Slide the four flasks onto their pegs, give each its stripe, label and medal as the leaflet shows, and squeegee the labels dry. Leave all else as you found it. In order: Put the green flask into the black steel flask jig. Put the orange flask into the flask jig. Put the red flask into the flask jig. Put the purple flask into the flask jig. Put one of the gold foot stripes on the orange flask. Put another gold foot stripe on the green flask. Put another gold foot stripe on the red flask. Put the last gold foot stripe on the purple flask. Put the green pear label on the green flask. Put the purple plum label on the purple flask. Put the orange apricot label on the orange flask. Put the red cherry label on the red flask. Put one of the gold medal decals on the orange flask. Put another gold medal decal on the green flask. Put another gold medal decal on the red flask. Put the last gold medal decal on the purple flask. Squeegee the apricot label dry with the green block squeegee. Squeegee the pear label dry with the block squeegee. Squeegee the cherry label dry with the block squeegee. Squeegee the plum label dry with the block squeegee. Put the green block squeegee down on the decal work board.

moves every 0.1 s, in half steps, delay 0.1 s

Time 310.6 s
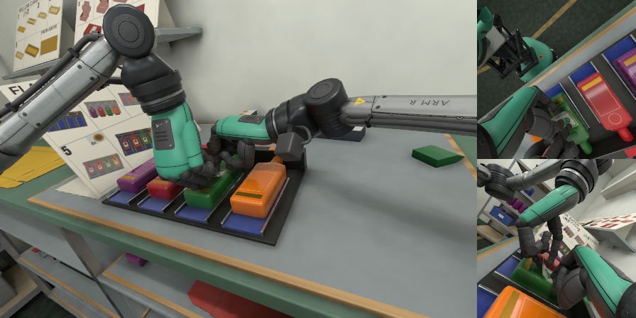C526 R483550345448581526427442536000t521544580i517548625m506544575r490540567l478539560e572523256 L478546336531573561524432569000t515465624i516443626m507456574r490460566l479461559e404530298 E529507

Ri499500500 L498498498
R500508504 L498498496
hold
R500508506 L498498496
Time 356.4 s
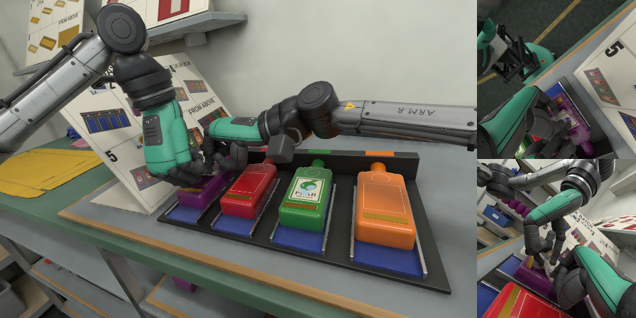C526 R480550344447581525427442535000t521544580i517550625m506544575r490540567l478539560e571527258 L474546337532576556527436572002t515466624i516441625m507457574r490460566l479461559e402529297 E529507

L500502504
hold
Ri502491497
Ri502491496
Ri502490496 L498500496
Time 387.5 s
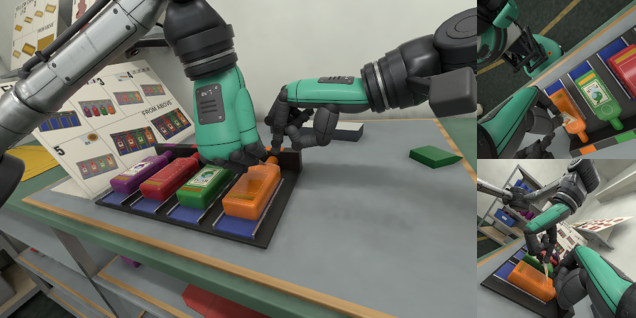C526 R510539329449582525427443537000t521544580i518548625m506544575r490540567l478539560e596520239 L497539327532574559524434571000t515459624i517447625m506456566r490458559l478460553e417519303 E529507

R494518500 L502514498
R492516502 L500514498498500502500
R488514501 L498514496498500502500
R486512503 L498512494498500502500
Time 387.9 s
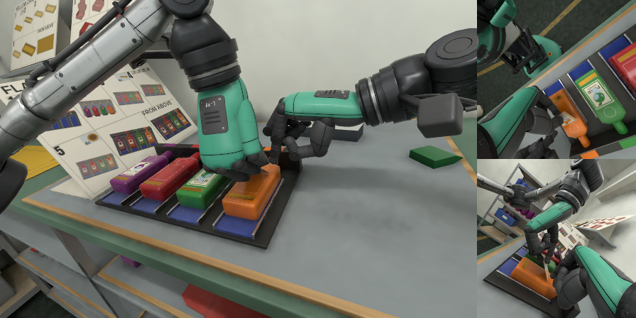C526 R509543330449582525427443537000t521544580i518548625m506544575r490540567l478539560e596522240 L497542326531576558525435572000t515459624i517447625m506456566r490458559l478460553e417521303 E529507

R484508505 L496512492
R484506505 L496510494498500500500
R484506505 L496510496
R484504505 L498508498
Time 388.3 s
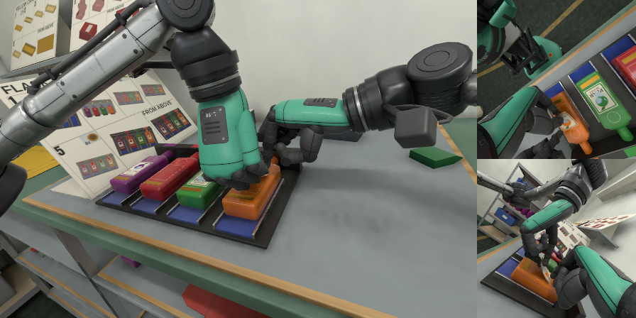C526 R506545331449582525427443537000t521544580i518548625m506544575r490540567l478539560e594522242 L496545325531576557525436573000t515459624i517447625m506456566r490458559l478460553e416522303 E529507

R486502505 L500506498
R488502505 L500502498
R488504503
R490504502
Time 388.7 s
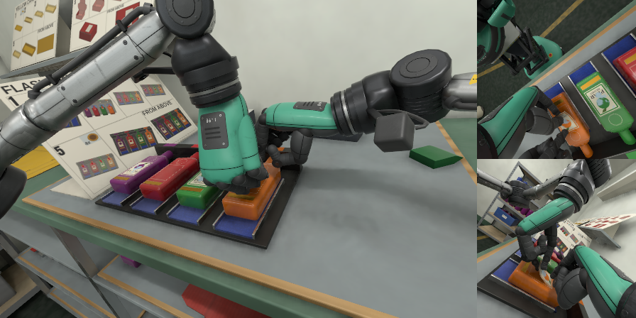C526 R503546332449582525427443537000t521544580i518548625m506544575r490540567l478539560e592523244 L496546325531576557525436573000t515459624i517447625m506456566r490458559l478460553e416522303 E529507

R494502502
hold
hold
hold
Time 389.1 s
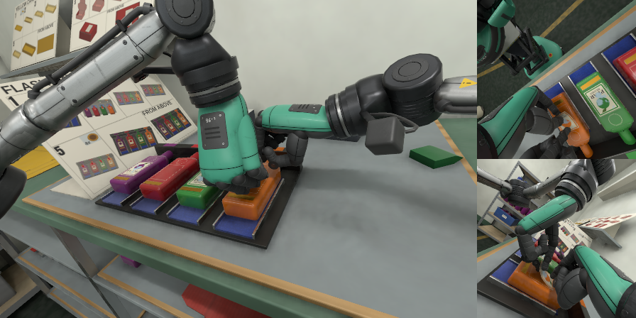C526 R501546333449582525427443537000t521544580i518548625m506544575r490540567l478539560e591523244 L496546325531576557525436573000t515459624i517447625m506456566r490458559l478460553e416522303 E529507

hold
hold
L498500498
hold
hold
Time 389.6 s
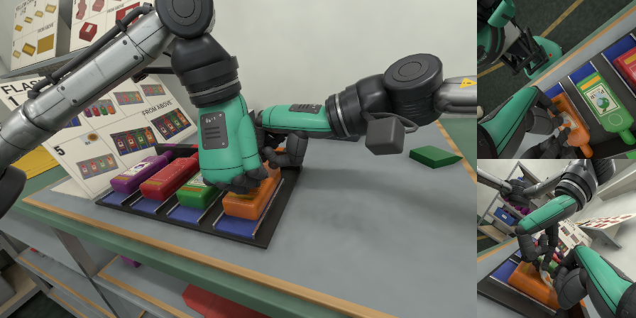C526 R501546333449582525427443537000t521544580i518548625m506544575r490540567l478539560e591523244 L496546325531576557525436573000t515459624i517447625m506456566r490458559l478460553e415522303 E529507

hold
R498502500 L500498500
R498506500 L502498502
R500510500
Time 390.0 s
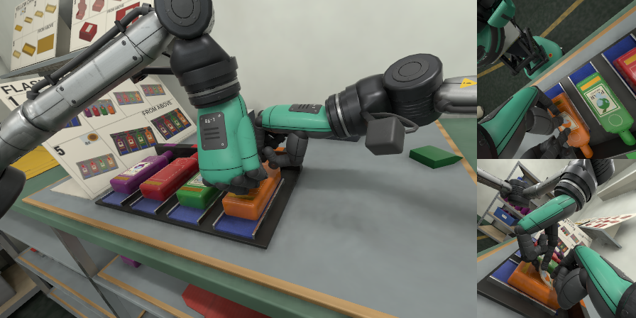C526 R501546333449582525427443537000t521544580i518548625m506544575r490540567l478539560e591523244 L496546325531576557525436573000t515459624i517447625m506456566r490458559l478460553e415523303 E529507

R502510498 L500500500
R500510498
R500510498
R500510498
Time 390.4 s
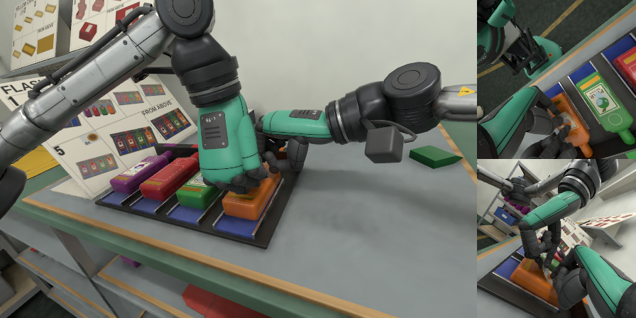C526 R501549333448582525427443537000t521544580i518548625m506544575r490540567l478539560e591524245 L496546325531576556525436573000t515459624i517447625m506456566r490458559l478460553e416523303 E529507

R500512498
R498514498
R498514500i500498499
Ri500497499
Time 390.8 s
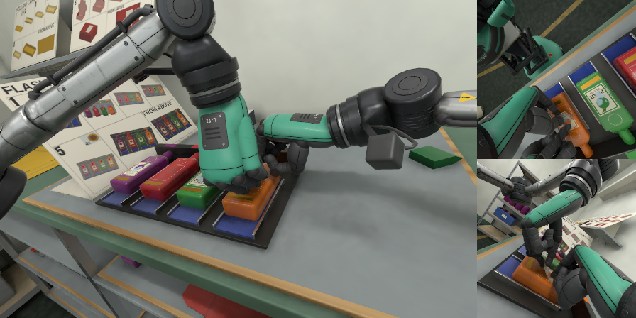C526 R502549333448582526427442537000t521544580i517550625m506544575r490540567l478539560e592525245 L496546325531576557525436573000t515459624i517447625m506456566r490458559l478460553e416523303 E529507

hold
Ri500497499
Ri500496499
Ri501495498
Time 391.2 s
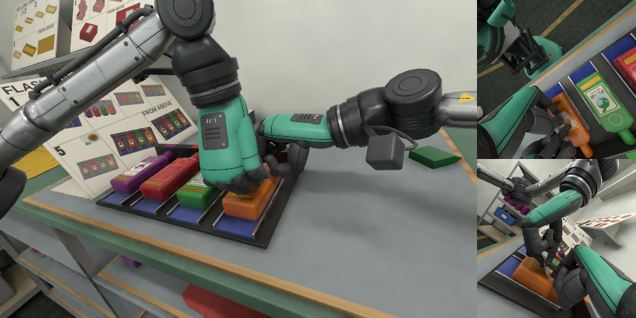C526 R502549333448581526427442537000t521544580i517550625m506544575r490540567l478539560e592525245 L496546325531576557525436573000t516459624i517447625m506456566r490458559l478460553e416523303 E529507

hold
hold
R498514500i500497499
hold
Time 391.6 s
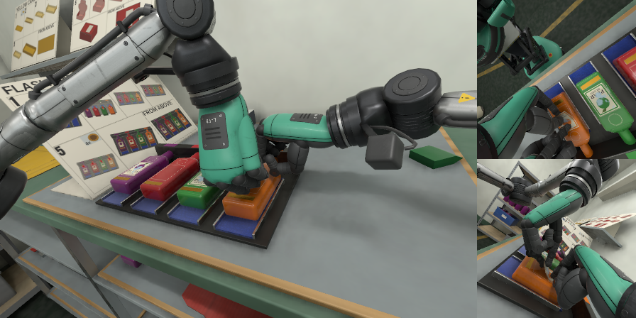C526 R502549333448581526427442537000t521544580i517548625m506544575r490540567l478539560e592525245 L496546325531576557525436573000t516459624i517447626m506456566r490458559l478460553e416523303 E529507

hold
hold
hold
hold
L500496500t500497499i500503499
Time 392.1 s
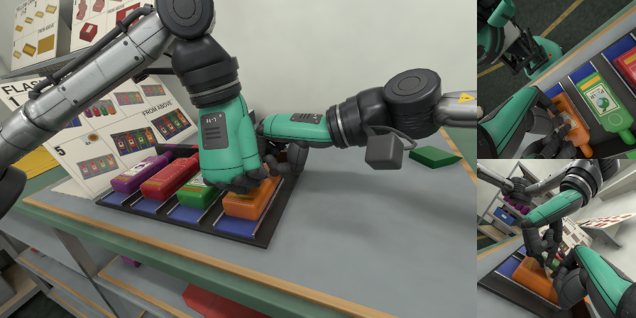C526 R501549333448581526427442537000t521544580i517549625m506544575r490540567l478539560e591525245 L496546325531576557525436573000t516459624i517447626m506456566r490458559l478460553e416523303 E529507

R500514502 L500494500t500501500i500501500
Li500499500
L500496500t500502500i500498500
R500514502 Lt500502500i500497500
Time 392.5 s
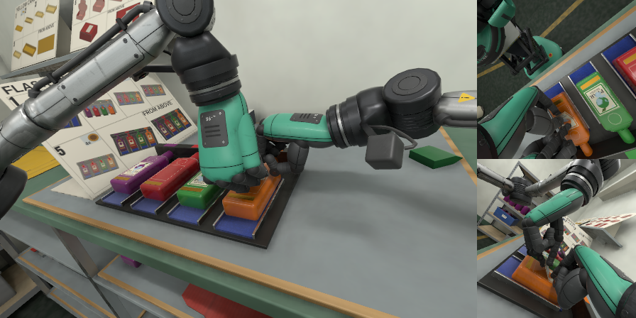C526 R502549333448581526427442536000t521544580i517549625m506544575r490540567l478539560e591525245 L496545325531576557525436573000t515460624i516446626m506456566r490458559l478460553e416522303 E529507

Lt500503500i499497500
Lt500504500i499496500
R502514502i500497499 Li499496499
L500500498
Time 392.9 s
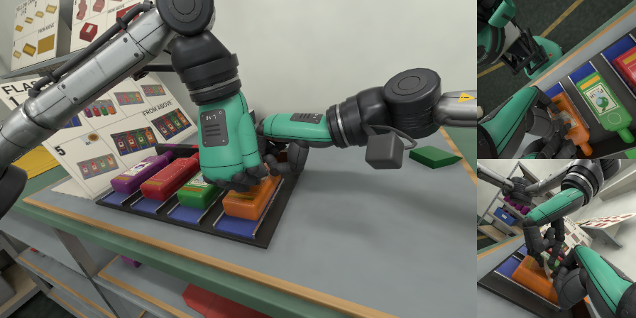C526 R502549333448581526427442536000t521544580i517549625m506544575r490540567l478539560e591525245 L496545325531576557525436573000t515464624i516443626m506455566r490458559l478460553e416522303 E529507

R502514504 L498500496
R500514504i501495498 Li500498500
L496496496
Li500499500
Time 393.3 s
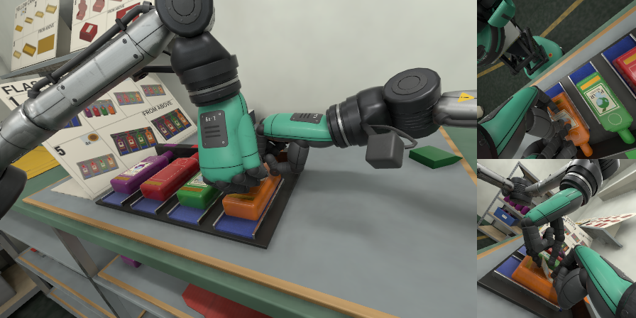C526 R502549333448581526427442536000t521544580i517548625m506544575r490540567l478539560e591525245 L496546325531576557525436573002t515465624i516440625m506455566r490458559l478460553e416523303 E529507

L498498496
Li500501500
hold
Lm500500502r500501503l501501502
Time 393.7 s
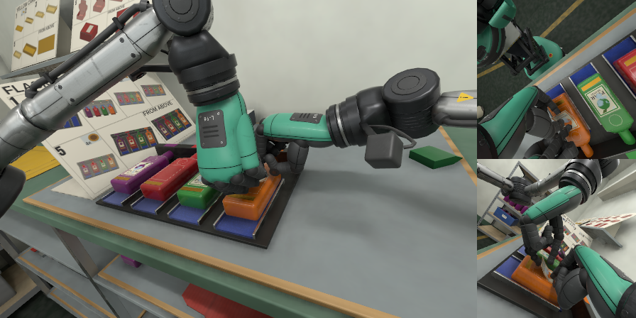C526 R502549333448581526427442536000t521544580i517547624m506544575r490540567l478539560e591525245 L496545324531576557525436573002t515465624i516440625m506455566r490458559l478460553e416522303 E529507

Lr501502503l501502503
Lm500500502r501502504l501502503
Ri500497498 Lm500500502r500501503l500501502
Ri500497498 L500502504m500500502l500500502
